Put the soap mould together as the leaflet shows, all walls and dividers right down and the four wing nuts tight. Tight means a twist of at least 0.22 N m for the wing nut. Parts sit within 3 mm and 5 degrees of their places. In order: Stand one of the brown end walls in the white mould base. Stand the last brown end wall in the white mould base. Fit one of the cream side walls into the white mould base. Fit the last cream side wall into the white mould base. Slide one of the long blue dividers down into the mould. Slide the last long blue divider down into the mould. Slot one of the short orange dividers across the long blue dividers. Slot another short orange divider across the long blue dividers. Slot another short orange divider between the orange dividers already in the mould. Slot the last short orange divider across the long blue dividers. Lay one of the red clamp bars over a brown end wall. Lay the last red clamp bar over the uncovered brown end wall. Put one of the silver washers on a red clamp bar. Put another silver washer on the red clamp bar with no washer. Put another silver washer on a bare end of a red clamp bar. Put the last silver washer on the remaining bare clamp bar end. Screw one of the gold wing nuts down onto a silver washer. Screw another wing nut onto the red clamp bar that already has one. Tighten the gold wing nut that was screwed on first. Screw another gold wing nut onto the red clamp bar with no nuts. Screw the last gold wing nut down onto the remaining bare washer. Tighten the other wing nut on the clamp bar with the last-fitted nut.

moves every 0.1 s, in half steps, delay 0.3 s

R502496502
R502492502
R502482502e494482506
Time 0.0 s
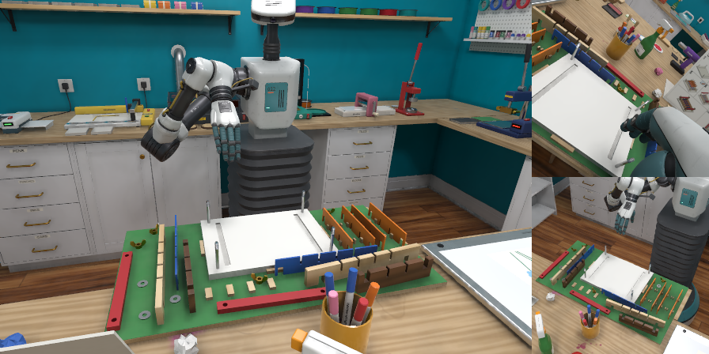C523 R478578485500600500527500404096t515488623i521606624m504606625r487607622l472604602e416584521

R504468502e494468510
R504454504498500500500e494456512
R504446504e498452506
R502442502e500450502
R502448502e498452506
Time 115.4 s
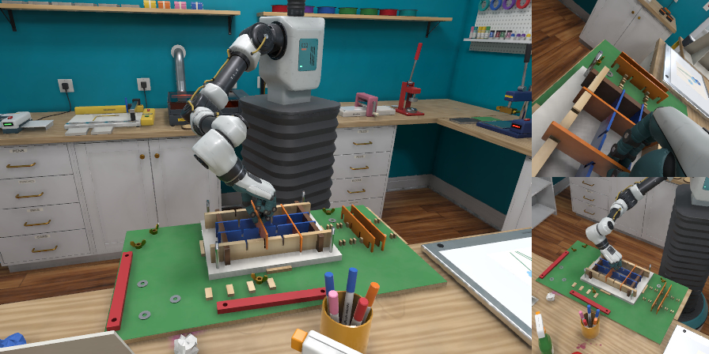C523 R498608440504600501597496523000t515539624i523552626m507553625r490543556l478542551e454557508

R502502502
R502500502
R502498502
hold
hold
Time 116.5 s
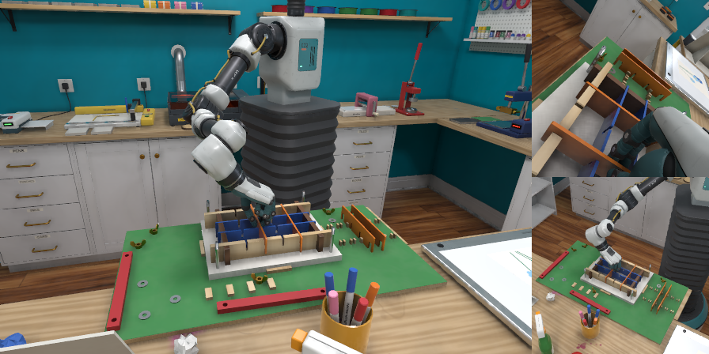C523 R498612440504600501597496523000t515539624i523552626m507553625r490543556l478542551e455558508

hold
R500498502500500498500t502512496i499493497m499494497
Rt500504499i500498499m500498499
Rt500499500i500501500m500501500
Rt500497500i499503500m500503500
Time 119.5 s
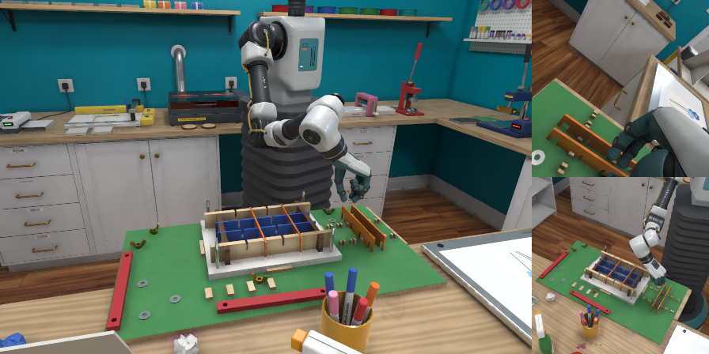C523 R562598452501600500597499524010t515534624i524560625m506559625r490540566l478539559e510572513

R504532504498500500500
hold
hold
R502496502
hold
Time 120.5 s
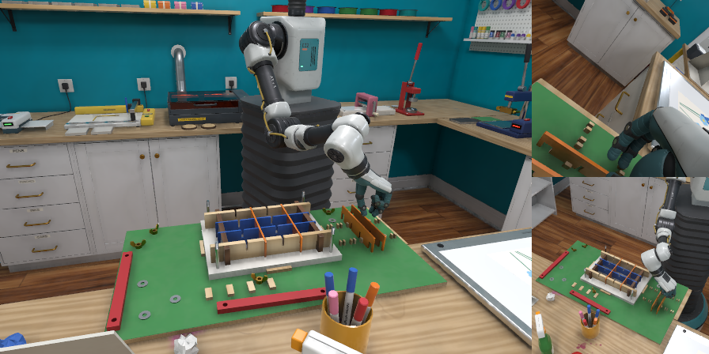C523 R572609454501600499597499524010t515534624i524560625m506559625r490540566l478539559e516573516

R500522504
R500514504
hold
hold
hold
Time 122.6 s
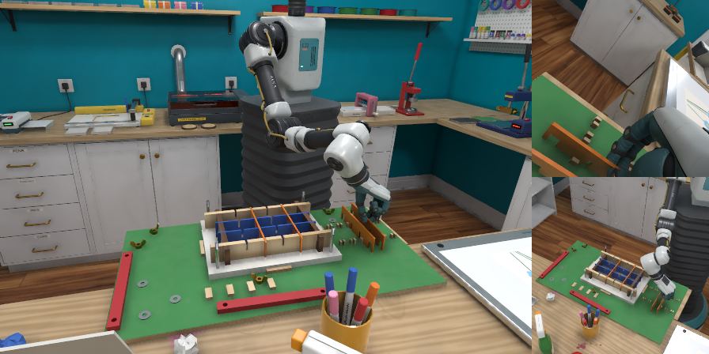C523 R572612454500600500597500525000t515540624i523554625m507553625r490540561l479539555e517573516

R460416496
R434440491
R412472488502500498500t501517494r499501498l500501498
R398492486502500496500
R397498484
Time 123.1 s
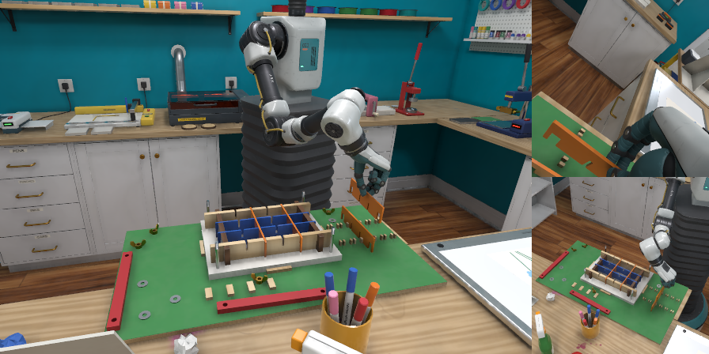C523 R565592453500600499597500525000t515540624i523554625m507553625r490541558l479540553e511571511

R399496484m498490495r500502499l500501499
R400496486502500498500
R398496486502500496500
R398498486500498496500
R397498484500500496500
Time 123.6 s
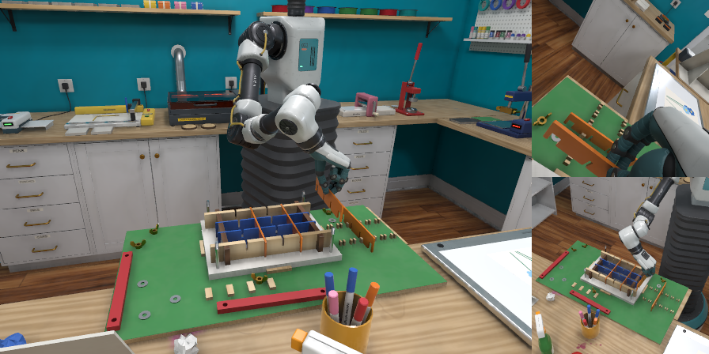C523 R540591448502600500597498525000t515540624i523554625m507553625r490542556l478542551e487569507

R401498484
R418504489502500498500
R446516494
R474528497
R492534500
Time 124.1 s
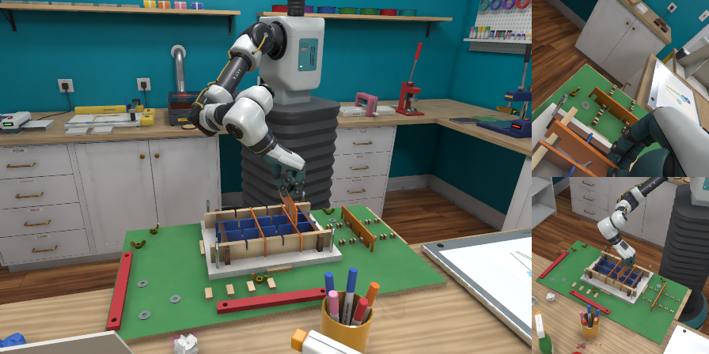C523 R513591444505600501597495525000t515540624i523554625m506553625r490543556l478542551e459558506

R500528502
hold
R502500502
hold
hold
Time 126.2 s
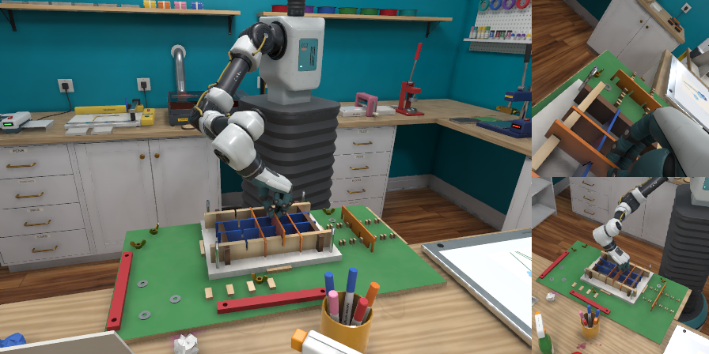C523 R508606443504600500595497531000t515540624i524554625m506553625r490543556l478542551e459560508

R502506502
Rm499489494
hold
hold
R500504502
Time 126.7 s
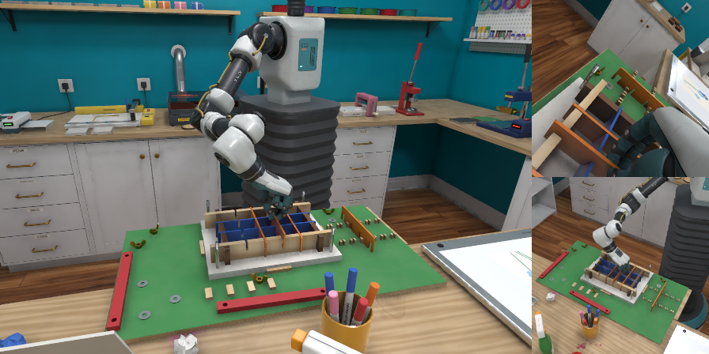C523 R508607443504600500595497531000t515540624i524554625m506553625r490543556l478542551e460561508

R500514502500500498500
R500518502
R500514504502500498500
R502508504
R502500502
hold
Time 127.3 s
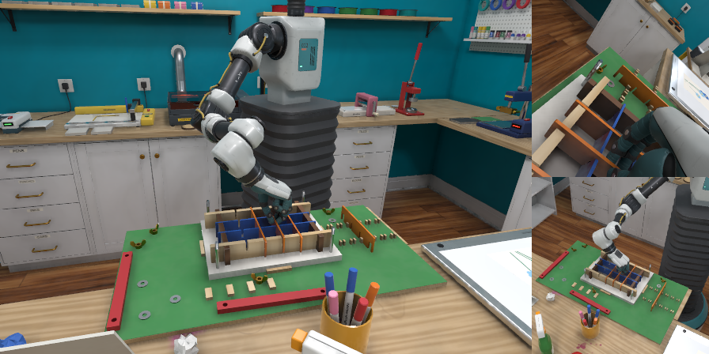C523 R508610443505600500595496531000t515540624i524554625m506553625r490543556l478542551e461562508

hold
Rt500512496i499495498m499492496
Rt500504499i500498500m500497499
Rt500499500i500501500m500501500
Rt500497500i500503500m500503500
Rt500495500i500505500m500505500
Rt500491500i500510500m500511500r500498504l500498503
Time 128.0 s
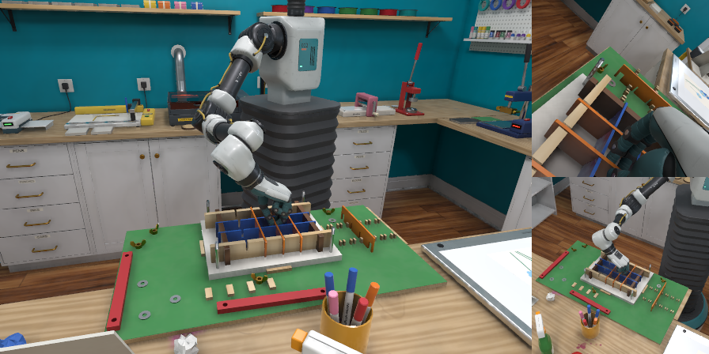C523 R508611443505600500595495531000t515539625i524554625m506553625r490543556l478542551e461562508

Rt500493500i500507500m500508500r500499504l500499503
Rt500496500i500504500r500498507l501498506
Rl501499503
Rr500500504l501498504
Rr500500502l501499503
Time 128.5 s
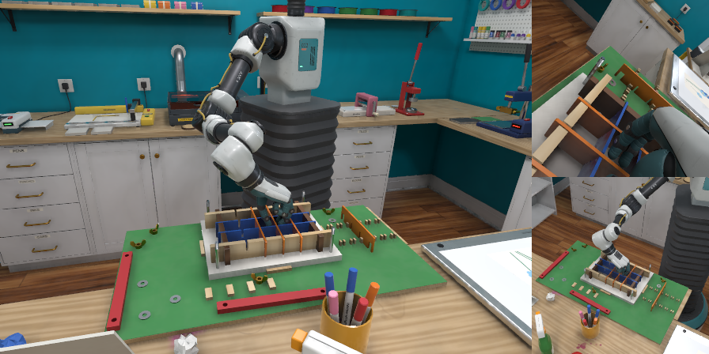C523 R508612443505600501595495531017t515531625i524563625m506563625r490541558l478541553e462562508

Rr500500502
R500492502r500500502
R500474502r500500502l500500501
R504450504
R522434507r500499501
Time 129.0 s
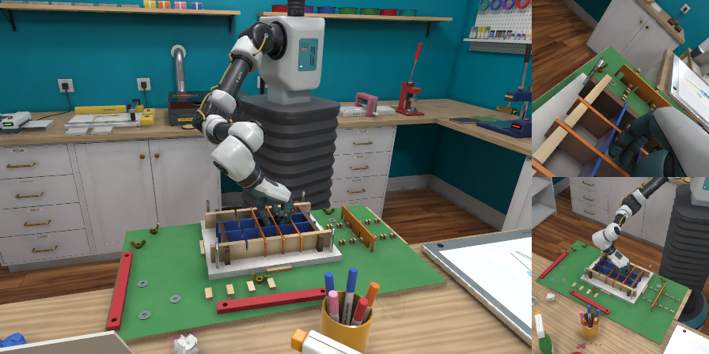C523 R508612443505600501595495531019t515530625i524564626m506564625r490541564l479539558e462562508

R544430510
R574450513500502502500
R593478516500504502500
R603494518500504502500
R603498518500504502500
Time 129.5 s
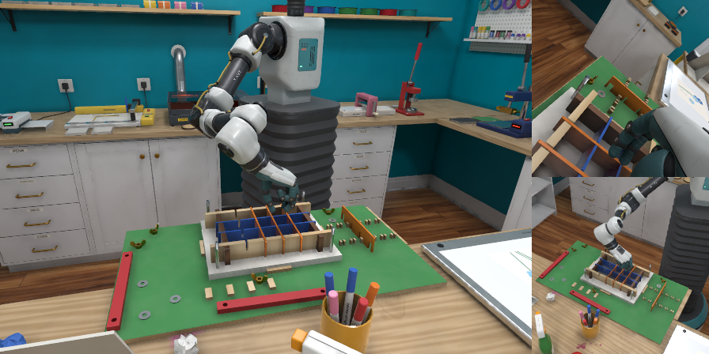C523 R513600444505600500595495531019t515530625i524564626m506564625r490540566l479539559e460560507

R601496518
R601496518498504502500
R603498518498504504500
R601502520
R591520518498502502500
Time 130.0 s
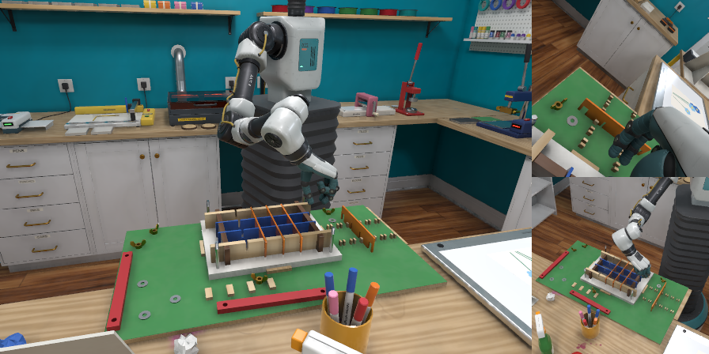C523 R538597448503600501596497528019t515530625i524564626m506564625r490540566l479539559e483569508

R571542515498504502500
R544552510
R518548505
R504528504
R502508504
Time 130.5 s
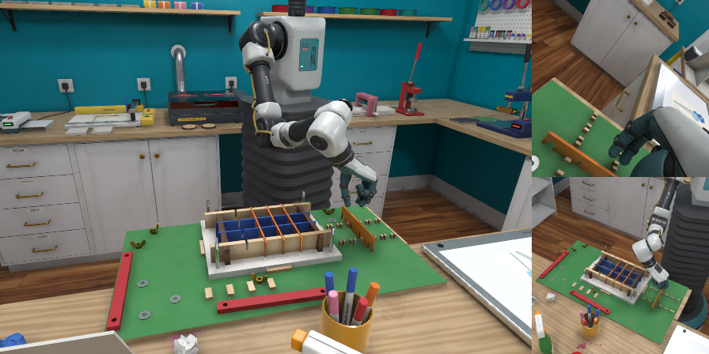C523 R564604452501600500597499525019t515530625i524564626m506564625r490540566l479539559e510573514

hold
hold
hold
R500496502
hold
hold
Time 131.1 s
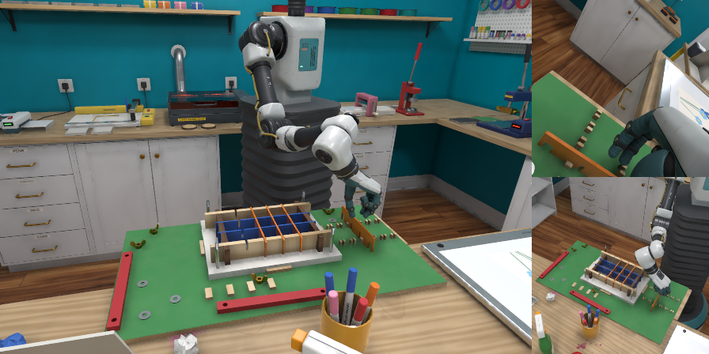C523 R565609452501600499597499525019t515530625i524564626m506564625r490540566l479539559e510573515

R500514502500498502500
R500530502502498502500
R502536504
R502532502
R500520504
hold
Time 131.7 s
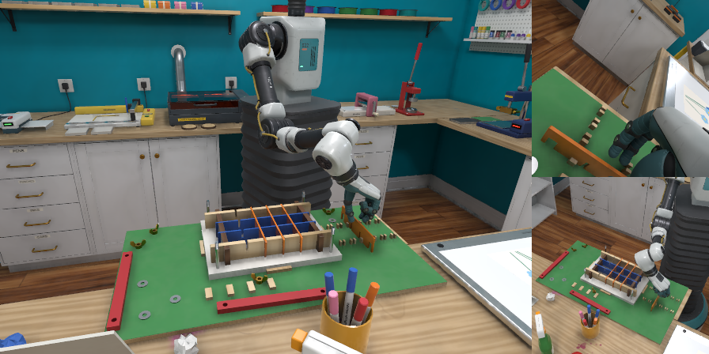C523 R565614452500600500597500525019t515530625i524564626m506564625r490540566l479539559e511573515

hold
hold
Rt500506500i500494500m500495500
hold
Rt500506500i500494500m500495500
Rt500506500i500494500m500495500
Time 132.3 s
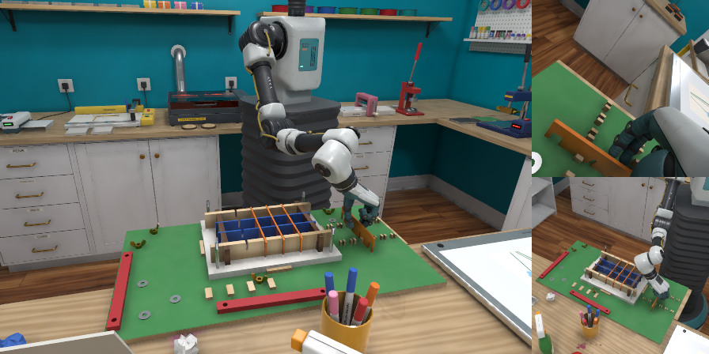C523 R565618452500600500597500525019t515530625i524564626m506564625r490540566l479539559e511574515

Rt500506500i500494500m500495500
Rt500506500i500494500m500495500
Rt500502499i500498499m500495500
Rt501507498i499496498m500498499r500500499
R500498502t501514495i498493497m500496497r500500498l500501498
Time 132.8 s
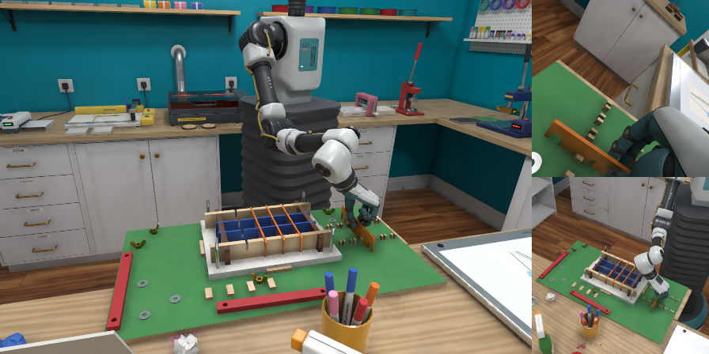C523 R565618452500600500597500525003t515538625i524555626m506556625r490540566l479539559e511574515

Rt502521493i497491497m500494496r500500497l501500497
Rt502520492i497490496m499493496r500500497
R500492502i497489496m499492496r500500497l501501497
R500470502r500500497l501500498
R500444502r500500497l500500498
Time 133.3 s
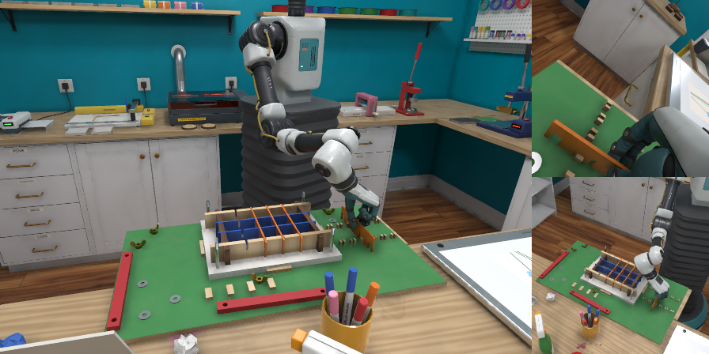C523 R565618452500600500597500525000t515540625i524554626m507554625r490540565l479539558e511574515

R502416502r500500497l500500498
R498400502
R478400499r500501497l500501498
R452418496
R422450489502500498500
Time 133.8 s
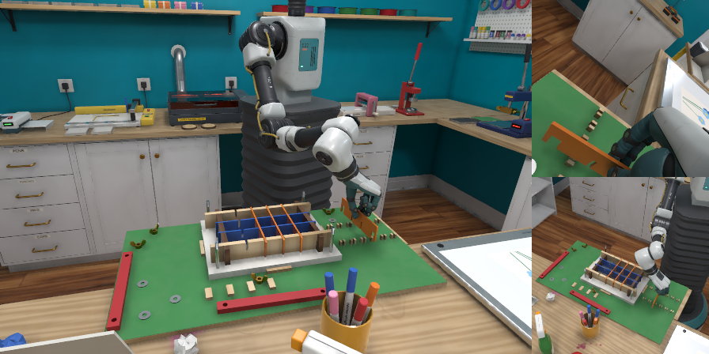C523 R565608452500600500597500525000t514540625i523554626m506554625r490540560l479539554e511573514

R401480484i498490496r499501499l500501499
R391496482502500498500
R393498482500500496500
R395498484r500501499l500501499
R393496484502500498500
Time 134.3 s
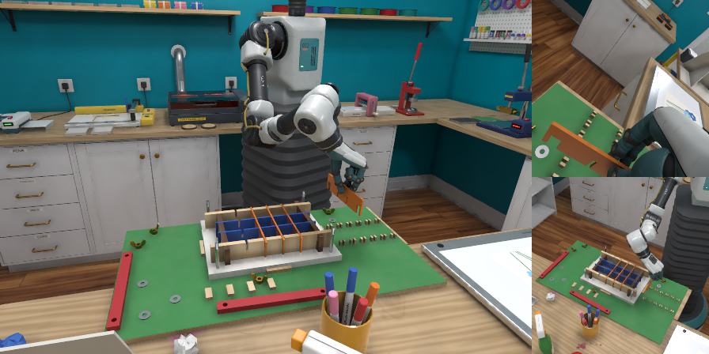C523 R550591449501600500597499525000t514540625i523554626m506554625r490541557l479540552e495570507

R395496484502500498500
R393498482
R395498482500500498500
R393498482500500496500
R395500484
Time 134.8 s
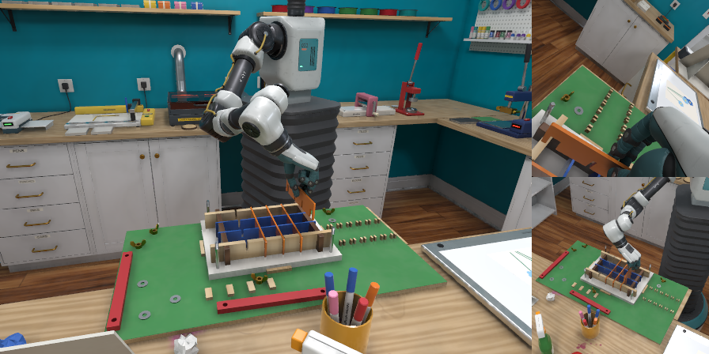C523 R521591444503600501597497525000t514540625i524553626m506554625r490542556l478542551e465561505

R403504484502500498500
R430518489
R460532494
R484540499
R498536502
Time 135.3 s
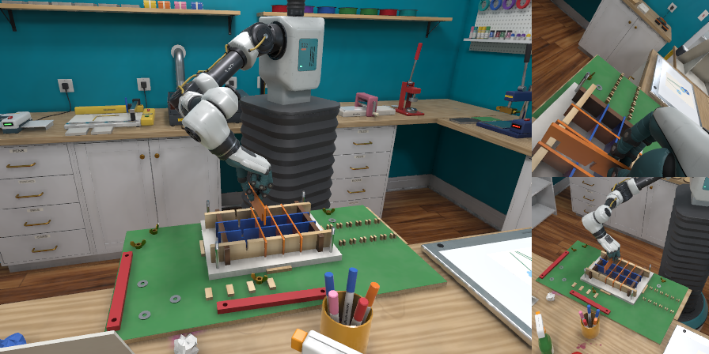C523 R493592439506600501597494525000t514540625i524553626m506554625r490542556l478542551e447547505

R502522504
hold
hold
R502496502
hold
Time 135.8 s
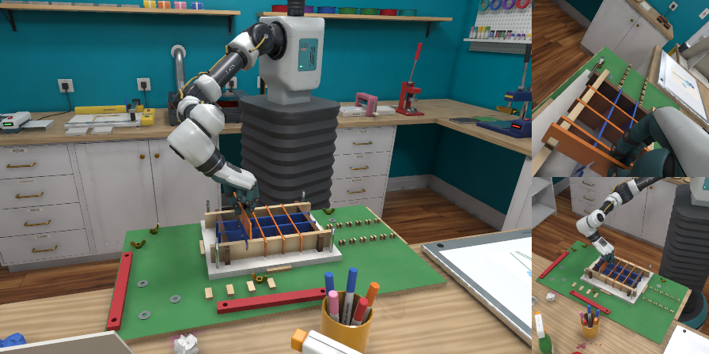C523 R488601438506600502597494525000t514540625i524553626m506554625r490542556l478542551e448549506

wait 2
R502498502500506500500
R502500502502510502500
R502502502502508502500
R502504504
R502506504
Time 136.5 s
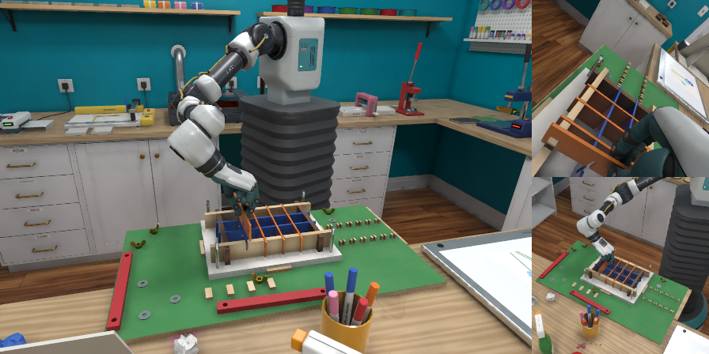C523 R488602438506600502597494522000t514540625i524553626m506554625r490542556l478542551e448549506

R502510502
R502516502
R502520502
R500520502
R500514502
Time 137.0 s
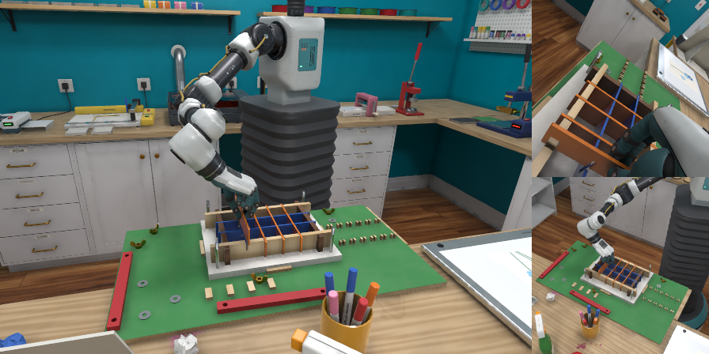C523 R488604438505600503598494520000t514540625i524553626m506554625r490542556l478542551e449550506

R500506502
R498500502
hold
R496502502
R496502502
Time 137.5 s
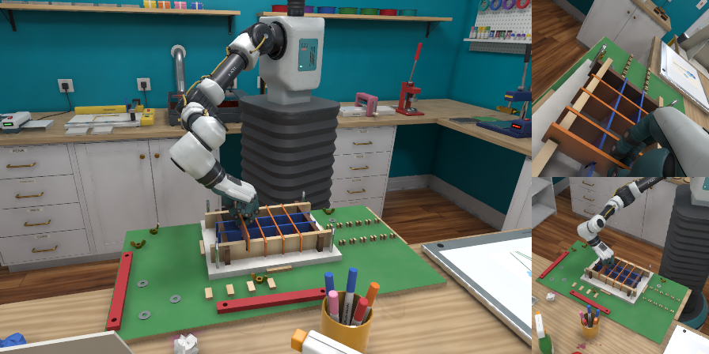C523 R487609438505600503598494520000t514540624i524553626m506554625r490542556l478542551e451552506

R496504502
R500502502
R502502502
hold
hold
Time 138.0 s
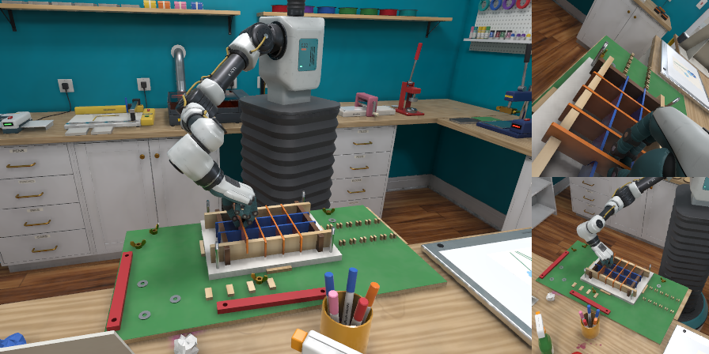C523 R487610437505600503598494520000t514540624i524554626m506555625r490542556l478542551e451553506

hold
R502504504
R502512504
R504516504t503518493m499491495r500501499
R504514502
hold
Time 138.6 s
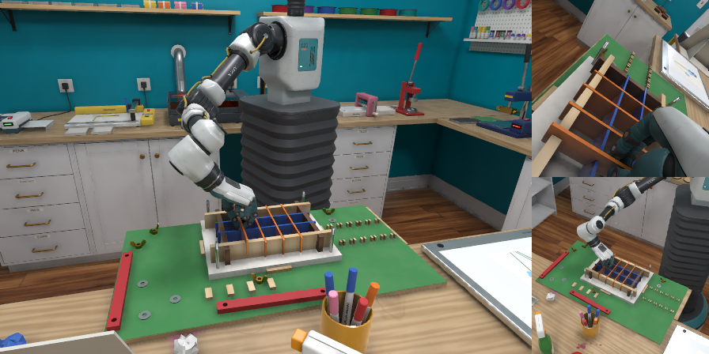C523 R487611437505600503598494520000t514540624i524553626m506555625r490542556l478542551e452553506

R502500502
hold
hold
Rt502509497i499495498m500496498
Rt500499500i500499500m500499500
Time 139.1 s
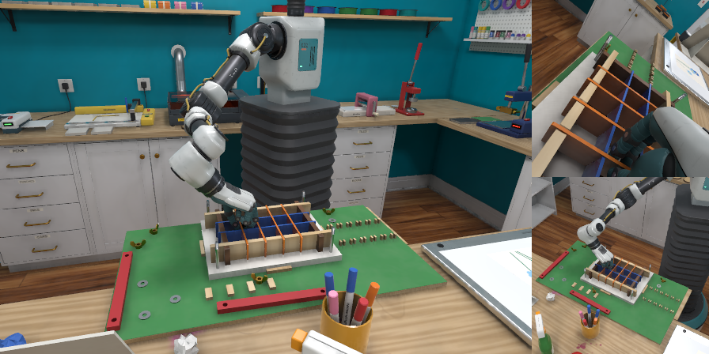C523 R487614438505600503598494520000t514540625i524553626m506554625r490543556l478542551e454555506

Rt500498500i500502500m500502500
Rt500496500i500504500m500504500
Rt500491500i500513500m500511500r500499502l500499501
Rt501491499i500511499m500510500r500498506l501497503
Rt501494499i500507499m500505500r500499504l500499504
Rt501498500i500501500r500499503l500499503
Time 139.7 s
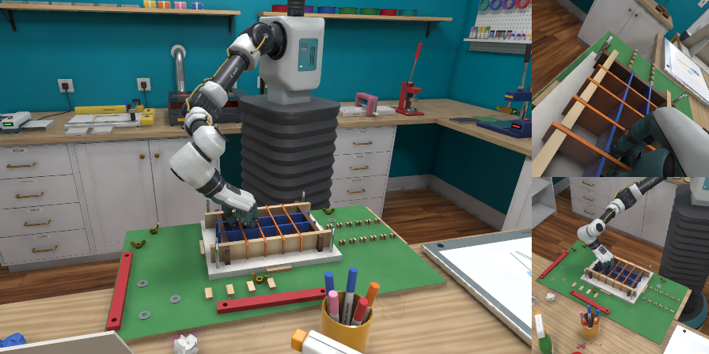C523 R487614438505600503598494520005t514537625i524556626m506557625r490543556l478542551e454555506

Ri500499500m501499500r500499505l500499506
Rr500499505
R500486502
R500466502r500500502
R502444504
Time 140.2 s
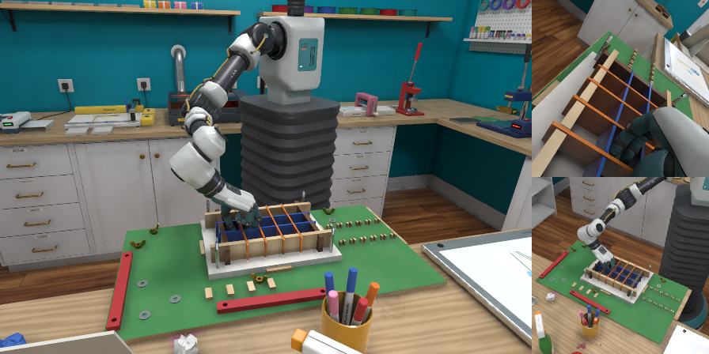C523 R487614438505600503598494520020t515529625i524564625m506564625r490540564l478539558e454555506

R502424504
R508426498498498502500
R523446487496496508500
R527470485496496508500
hold
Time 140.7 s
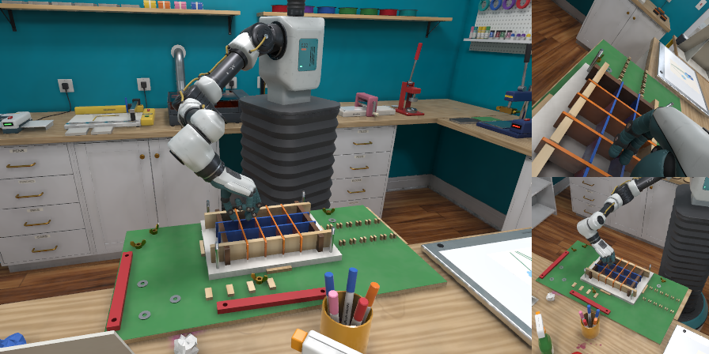C523 R487602437505600502598495520020t515529625i524564625m507564625r490540566l478539559e449550506

R504494498498500502500
hold
hold
B500499500
B499495500
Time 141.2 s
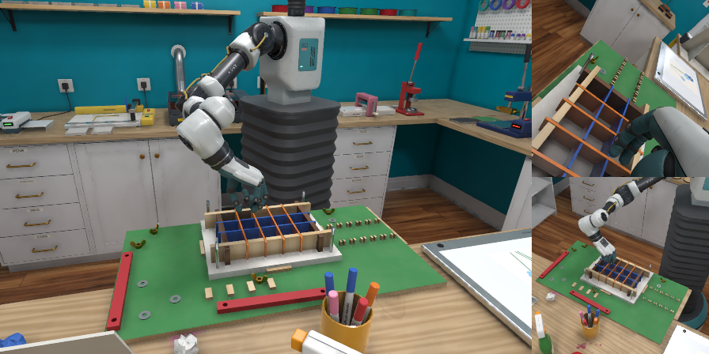C523 R491597435500600500597500522019t515529625i524564625m507564625r490540566l478539559e451550504

B499489500
B498484500
B498478500
B497473500
B497468500
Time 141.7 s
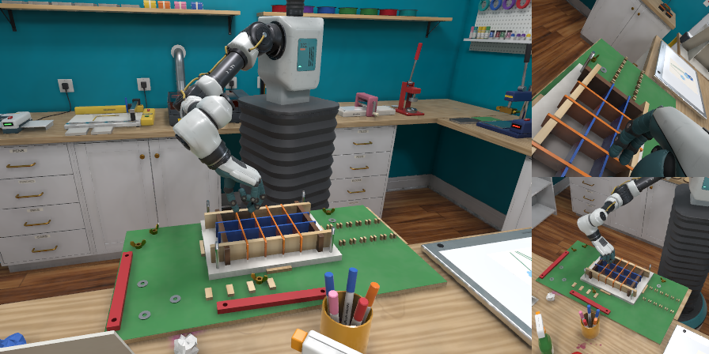C523 R487597433500600499597500522019t515529625i524564625m507564625r490540566l478539559e448550502

B496465500
B496462500
B495459500
B495457500
R502496504 B495455500
